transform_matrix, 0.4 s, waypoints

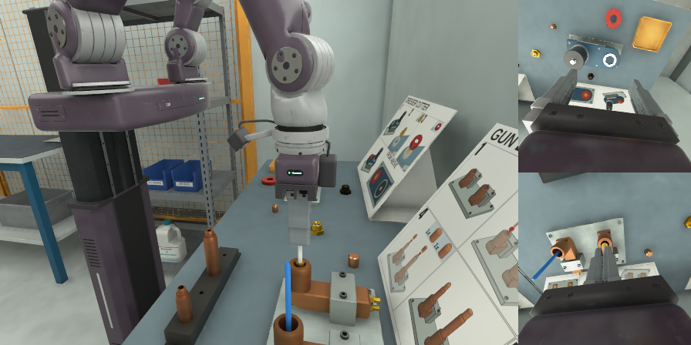R 472 -325 136, -1 1 -100, -1 100 1, 5. L 412 209 282, 1 0 -100, 0 100 0, 94. Base. Camera 516 -682 350, -25 91 -32, 97 25 -5
right matrix: -1.000 -0.006 -0.007 0.472 -0.006 1.000 0.005 -0.325 0.007 0.005 -1.000 0.136; gripper: 0.005
left matrix: -1.000 0.001 0.010 0.412 0.001 1.000 -0.002 0.209 -0.010 -0.002 -1.000 0.282; gripper: 0.094
base: 0.000 0.000 0.000

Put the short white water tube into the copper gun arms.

right matrix: -1.000 -0.006 -0.005 0.471 -0.007 1.000 0.004 -0.324 0.005 0.004 -1.000 0.119; gripper: 0.000
left matrix: -1.000 0.001 0.009 0.411 0.001 1.000 -0.002 0.209 -0.009 -0.002 -1.000 0.282
